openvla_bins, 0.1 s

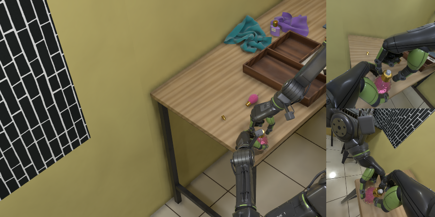R 367 87 1877, 11 71 70, -99 2 13, 17, tips 16 24 124, 15 69 126, 7 43 73, -10 39 64, -21 39 59. L 368 124 1908, 73 9 68, 53 54 -65, 49, tips 14 -14 124, 24 -77 125, 6 -80 125, -10 -43 56, -22 -42 51. Base. Camera 1484, -12 -71 -69

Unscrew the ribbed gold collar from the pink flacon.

128 128 128 130 140 139 45 127 128 128 128 128 128 128 128 128 128 129 128 128 128 129 128 128 128 128 128 128 91 128 128 128 128 128 128 128 128 128 128 128 128 128 128 128 128 128 128
